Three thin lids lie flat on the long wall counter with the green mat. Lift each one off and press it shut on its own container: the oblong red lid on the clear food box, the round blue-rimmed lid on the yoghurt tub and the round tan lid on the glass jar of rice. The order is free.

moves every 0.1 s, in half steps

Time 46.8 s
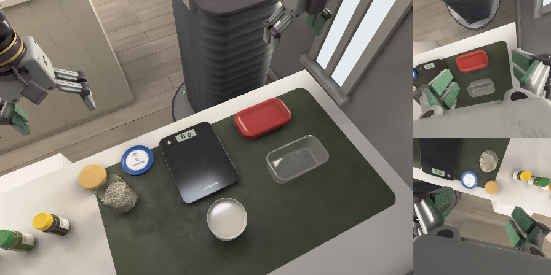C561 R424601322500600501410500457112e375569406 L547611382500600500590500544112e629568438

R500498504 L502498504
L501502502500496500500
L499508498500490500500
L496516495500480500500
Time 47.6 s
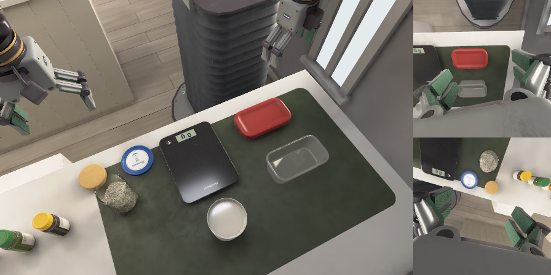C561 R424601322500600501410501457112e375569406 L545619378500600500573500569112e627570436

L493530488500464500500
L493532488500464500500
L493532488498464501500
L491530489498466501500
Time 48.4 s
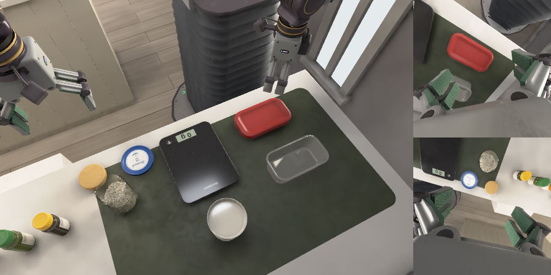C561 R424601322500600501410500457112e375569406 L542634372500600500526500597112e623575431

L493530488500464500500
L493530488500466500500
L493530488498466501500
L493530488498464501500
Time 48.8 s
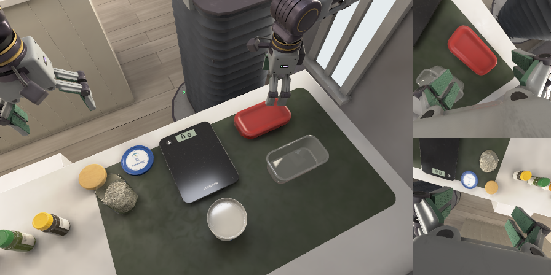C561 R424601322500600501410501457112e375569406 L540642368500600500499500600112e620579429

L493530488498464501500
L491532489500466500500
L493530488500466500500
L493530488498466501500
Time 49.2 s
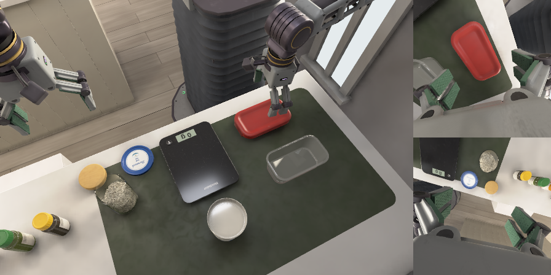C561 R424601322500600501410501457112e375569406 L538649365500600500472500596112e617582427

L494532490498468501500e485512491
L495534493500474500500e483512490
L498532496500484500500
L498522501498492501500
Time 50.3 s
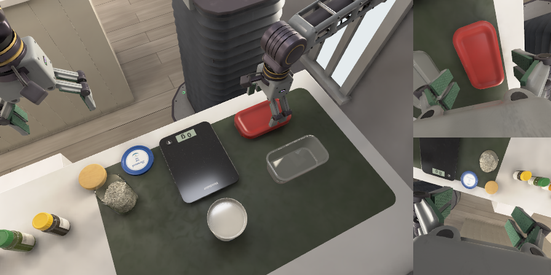C561 R424601322500600501410501457112e375569406 L537657363500600500457500590112e615585425

hold
L502496504
hold
hold
L501510502
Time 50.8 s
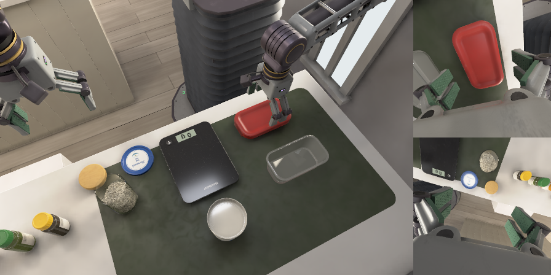C561 R424601322500600501410501457112e375569406 L537657363500600500457500590112e615585425

L500526500
L502538499
L502540499
L501536502
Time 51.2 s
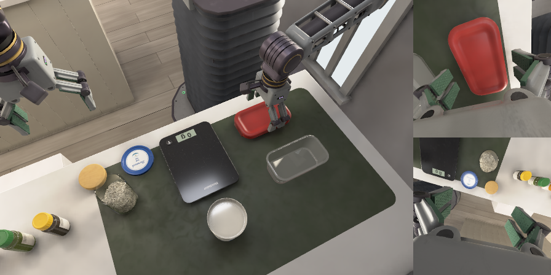C561 R424601322500600501410501457112e375569406 L537665363500600500456500590112e614589425

L501528502
L503520501
L502516504
hold
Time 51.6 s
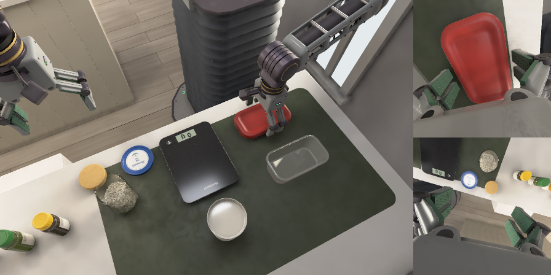C561 R424601322500600501410501457112e375569406 L537671363500600500457500590112e613592425

L501500502
hold
L501498502500500500472
hold
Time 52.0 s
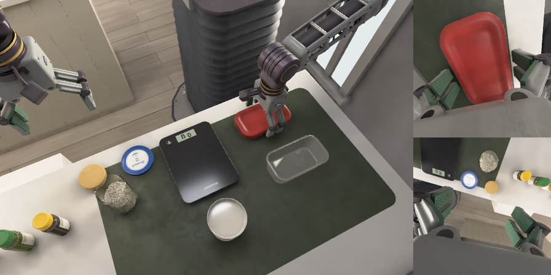C561 R424601322500600501410501457112e375569406 L537671363500600500456500590112e613592425

hold
L502496504
hold
hold
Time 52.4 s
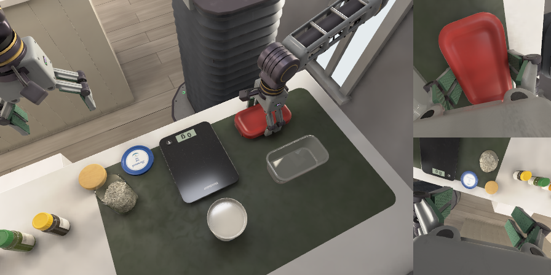C561 R424601322500600501410501457112e375569406 L537671363500600500457500590097e613592425

L501488502
L501470502
L502450499
L507434491
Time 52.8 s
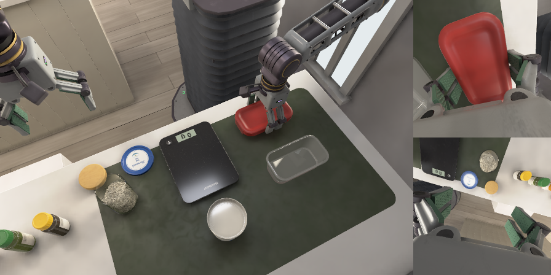C561 R424601322500600501410501457112e375569406 L537666363500600500457500590097e614589425

L513432475
L522444459
L524460453
L520474464
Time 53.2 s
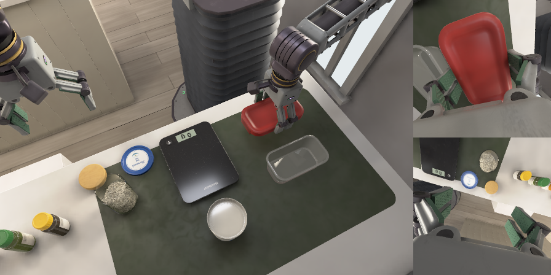C561 R424601322500600501410500457112e375569406 L541654354500600501457499590097e613585424

L511484480
L504490494
hold
hold
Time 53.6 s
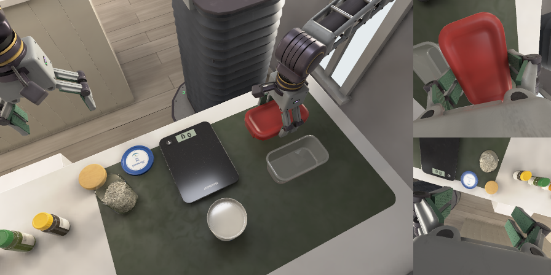C561 R424601322500600501410501457112e375569406 L543652351500600500457500590097e612584424

hold
L510496483
L521494461
L532494437
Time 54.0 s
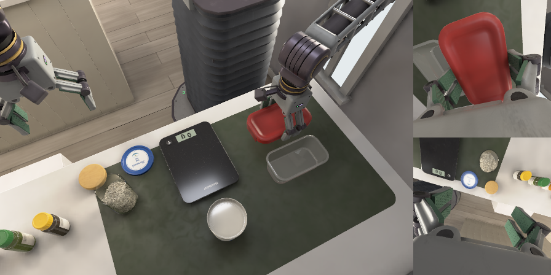C561 R424601322500600501410500457112e375569406 L545652347500600501457499590097e610584423

L538494419
L540492419
L537492426
L529502445
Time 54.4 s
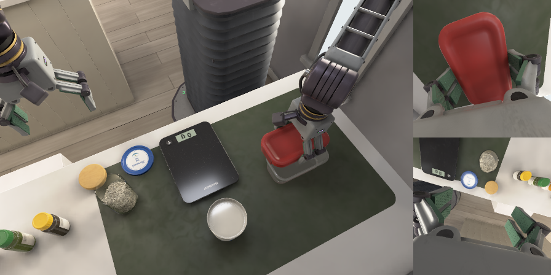C561 R424601321500600501410500457112e375569406 L553651329499600501457498590097e600585418

L517516467
L507518486
hold
L503498503
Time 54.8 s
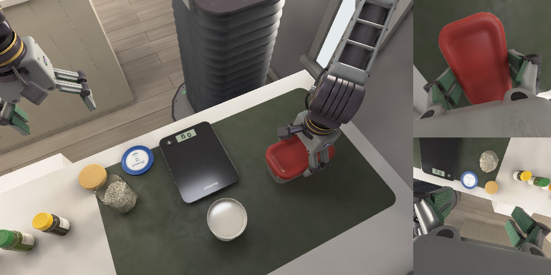C561 R424601322500600501410501457112e375569406 L555654324500600500457499590097e595587417

hold
hold
L502498506498500505500
L506498508495500513500
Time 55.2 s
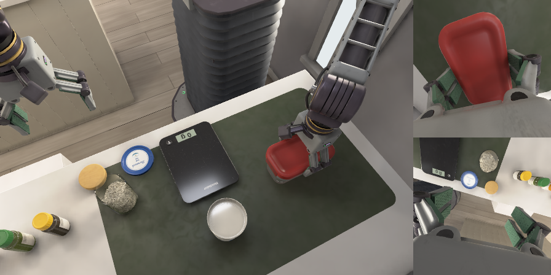C561 R424601322500600501410501457112e375569406 L555654325499600500457500590097e597587417

L510498509492500518500
L510500509493500520500
L506504508493500516500
L502506504
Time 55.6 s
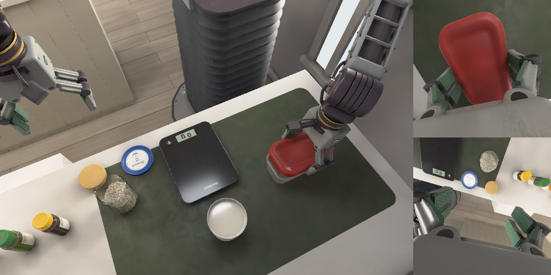C561 R425601322500600501410501457112e375569406 L557655326486599494457499590097e606590421

L499506503
L496502502
L496500502
L495498504
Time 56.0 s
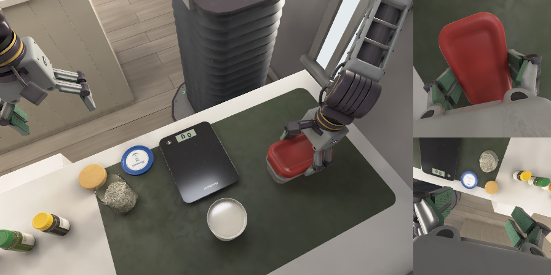C561 R424601321500600501410501457112e375569406 L556657325485599494457499590097e606590421

L497498503
L499498498
L498498496502500499500
L496500502502500495500
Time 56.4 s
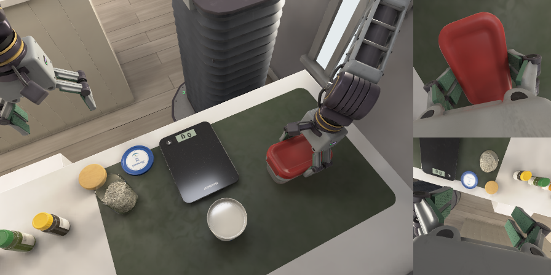C561 R425601322500600501410500457112e375569406 L556657325486599495457499590097e604590420

L495502504503500492500
L499504503504500490500
L499504503504500490500
L499502503504500490500
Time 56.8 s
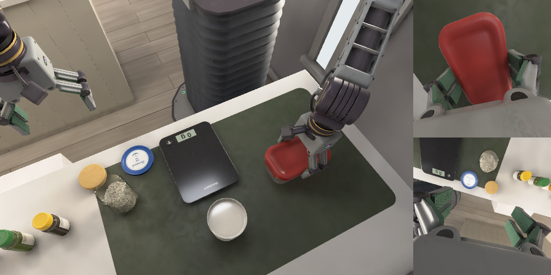C561 R424601322500600501410501457112e375569406 L555658325493600498457499590097e599590418

L500502504503500492500
L502502504501500493500
L501502502502500495500
L500502504502500495500
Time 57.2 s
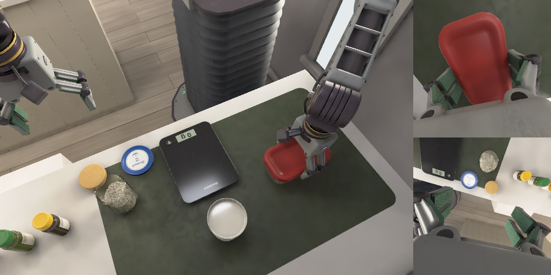C561 R424601322500600501410500457112e375569406 L555659324498600500456499590097e596589417

L502504504
L502506506
L502508506
L502510506
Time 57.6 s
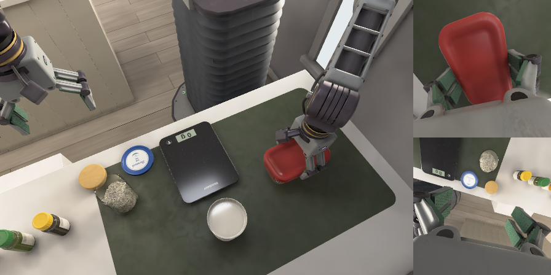C561 R424601322500600501410501457112e375569406 L554659324498600499456500590097e596589417

L502510506
L502510506
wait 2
L502506506
L502502506
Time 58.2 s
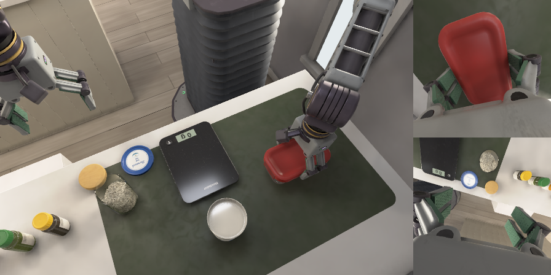C561 R424601322500600501410501457112e375569406 L555659324498600499456501590097e596589417

R500498504 L503500503
L504500500
L505502502
L505500507
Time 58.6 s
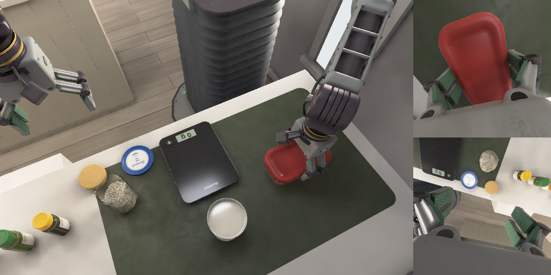C561 R424601322500600501410501457112e375569406 L555660324499600501456499590097e594590416

L504496509
L504494509500500500500
L501496508
L499496507
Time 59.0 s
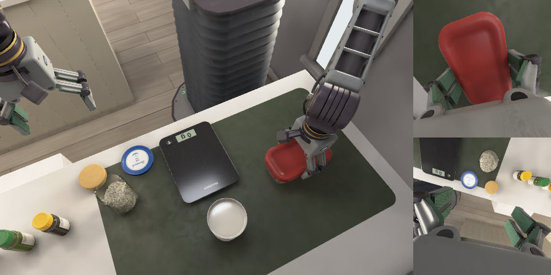C561 R424601322500600501410500457112e375569406 L555660325499600501456499590097e595589417

L496496506
L496496506
L495496504
L496496502
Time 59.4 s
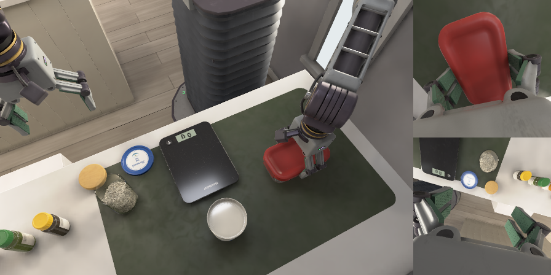C561 R424601322500600501410501457112e375569406 L554660325499600501456499590097e595589417

L498496501
L499498498
hold
L500496500
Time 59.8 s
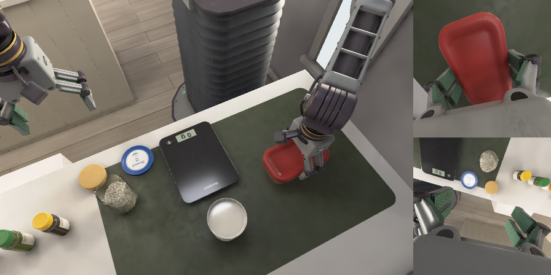C561 R424601322500600501410501457112e375568406 L554660324499600501456499590097e594590416

L504496498
L506496500
hold
L506496504
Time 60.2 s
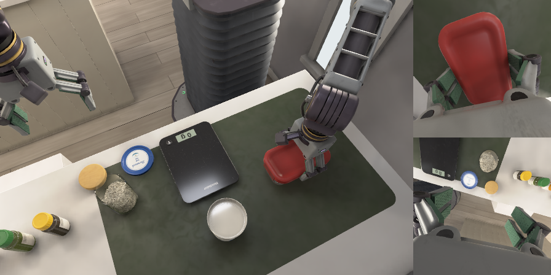C561 R424601322500600501410501457112e375569406 L554660324499600501456499590097e593590416

L503496507
L501498508
L499500507
L500500506
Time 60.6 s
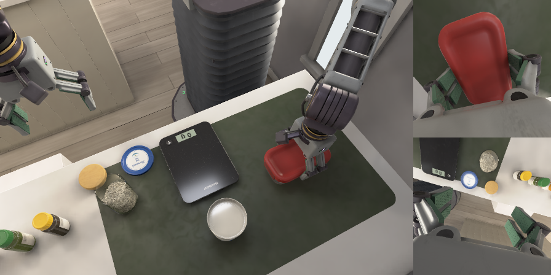C561 R424601322500600501410501457112e375569406 L555660324499600501456499590097e594590416

L500502504
L502502504
hold
hold
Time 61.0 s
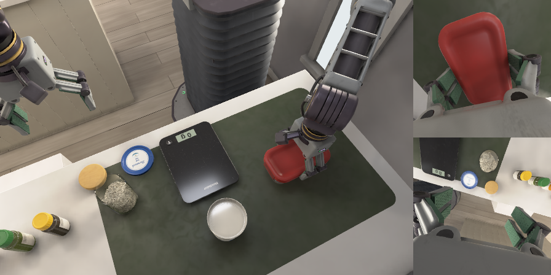C561 R424601322500600501410501457112e375569406 L555661325500600501456499590097e594590416

L500506504
L500510504
L500514504
L500516504
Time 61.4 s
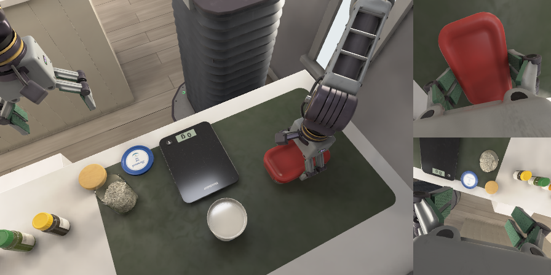C561 R424601322500600501410501457112e375569406 L555661325499600501456499590097e593590416

hold
hold
hold
L500510504
L502504504
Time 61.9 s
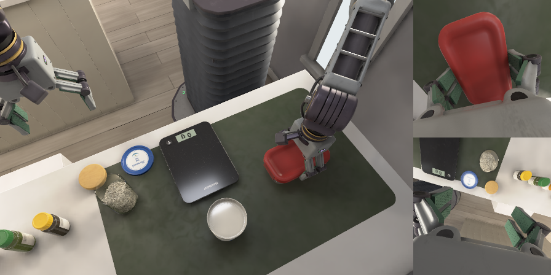C561 R424601322500600501410501457112e375569406 L555661325500600501456499590097e593590416

L502498504
L502492504
hold
L500492504
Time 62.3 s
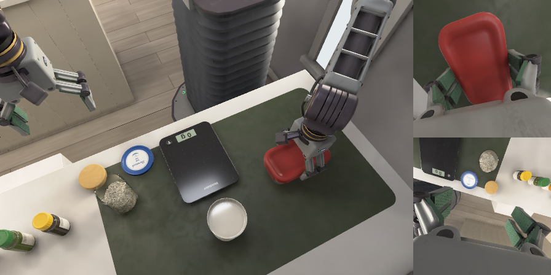C561 R424601322500600501410501457112e375569406 L555661324499600501456499590097e594590416

hold
hold
hold
L502496504
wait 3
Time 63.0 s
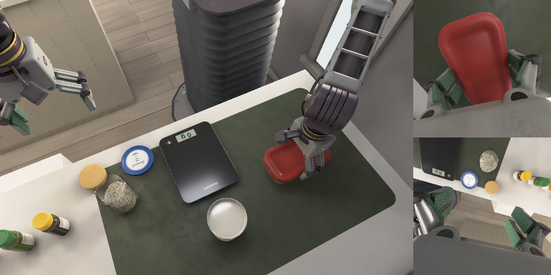C561 R424601322500600501410501457112e375569406 L555660325499600501456499590097e594590417

R499496507498500501500 L502498506
Re501494502 L502502506
hold
L502498504500500500515
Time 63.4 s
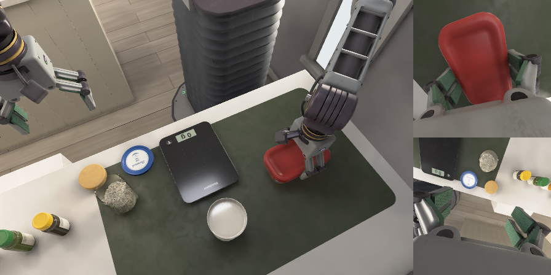C561 R424601322500600500410500457112e375567407 L555661325500600501456499590097e594590417

hold
hold
R500498504
R500502504 L500494504
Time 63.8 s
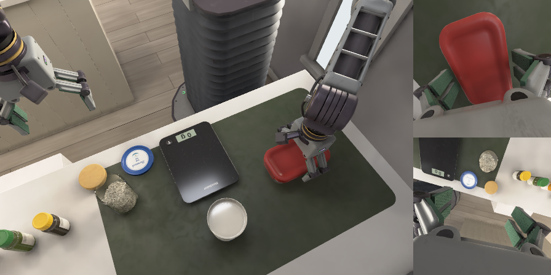C561 R424601322500600500410500457112e375567407 L555661325500600501456499590112e594590417

R495518504 L500478504
R490538502 L500456504497500499500
R484566498 L501428513
R478588494 L501412528
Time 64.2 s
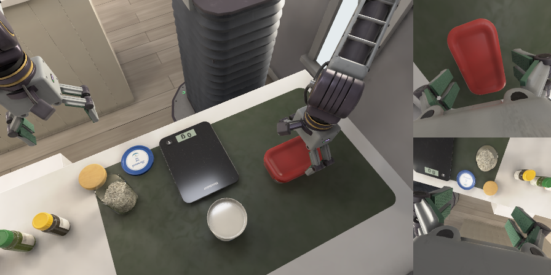C561 R422613321500600500410500457112e375565409 L555650326500600499456501590112e597586417

R475596493 L496412549
R475596493498500501484 L493422568
R475598493 L492428581
R475602493 L492430586
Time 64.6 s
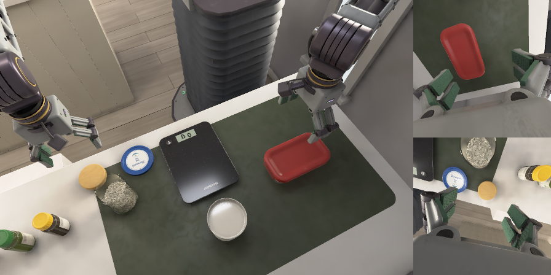C561 R416635318500600500410500457096e374565410 L553633341500600498456501590112e610577423

R477600492 L491432584
R480592493 L491438577
R487572495 L495452561e523474519
R493548499 L498468542
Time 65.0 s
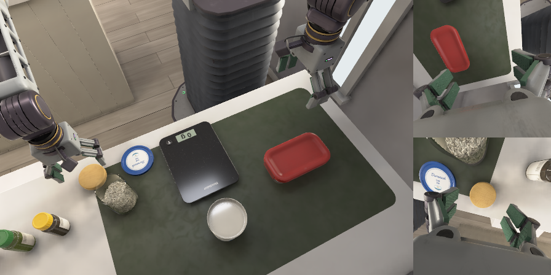C561 R412653317500600501410500457096e375570407 L551623354500600498456502590112e619571429

R498520501 L499482524
R502504504
hold
hold
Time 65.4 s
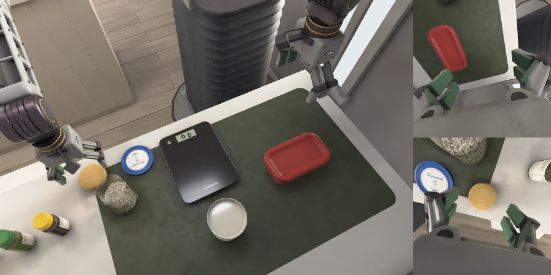C561 R412656316500600500410500457096e375570407 L551621357500600499456501590112e620570430

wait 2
R502494504
R502492504 L501498502
R500492504
hold
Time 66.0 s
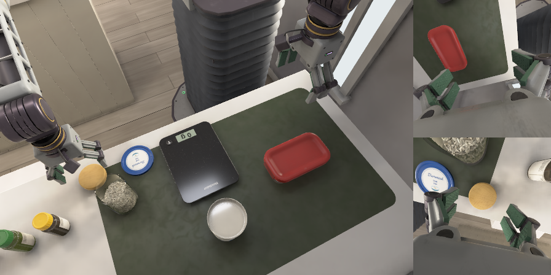C561 R412655317500600500410500457096e375570407 L551621357500600500456500590112e620570430

R502496504
hold
R502500504
R501512502
R503526501
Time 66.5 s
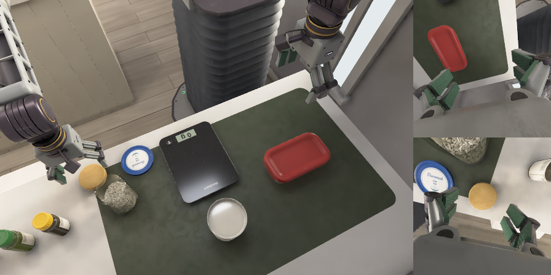C561 R412657317500600500410500457096e375570407 L551621357500600500456500590112e620570430

R503538501
R503542501
R503536501
R501524502
